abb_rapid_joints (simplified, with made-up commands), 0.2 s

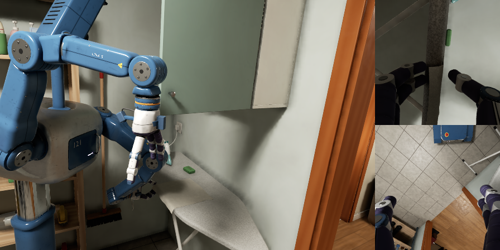R joints 162 0 80 0 -81 -90, 546 -225 1329, 0 0 -100, 0 100 0, 126, tips 0 -75 146, 12 74 147, -12 74 147. L joints 68 2 115 -120 -109 41, 290 428 875, 54 84 -11, 5 10 99, 33, tips 0 25 145, 12 -25 146, -12 -24 146. Torso joints 831. Camera 800 -769 1601, -26 93 -26, 96 29 7
T_ROB_R: MoveAbsJ [162.0,0.0,80.5,0.0,-80.6,-90.0], v10, fine, tool0;
T_ROB_R: g_MoveTo 126.1;
T_ROB_R: Set_thumb [0.0,-74.9,145.6];
T_ROB_R: Set_index [11.5,73.6,146.7];
T_ROB_R: Set_middle [-11.5,73.6,146.7];
T_ROB_L: MoveAbsJ [67.9,1.9,114.7,-119.8,-109.5,41.4], v10, fine, tool0;
T_ROB_L: g_MoveTo 32.8;
T_ROB_L: Set_thumb [0.0,25.5,145.0];
T_ROB_L: Set_index [11.5,-24.8,146.2];
T_ROB_L: Set_middle [-11.5,-24.0,146.3];
Set_torso [831.3];

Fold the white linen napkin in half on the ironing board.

T_ROB_R: MoveAbsJ [162.0,-0.1,80.4,0.0,-80.6,-90.0], v10, fine, tool0;
T_ROB_L: MoveAbsJ [68.2,2.0,115.2,-119.9,-109.6,41.6], v20, fine, tool0;
T_ROB_L: g_MoveTo 25.4;
T_ROB_L: Set_thumb [0.0,21.5,145.0];
T_ROB_L: Set_index [11.5,-20.9,146.6];
T_ROB_L: Set_middle [-11.5,-20.1,146.6];
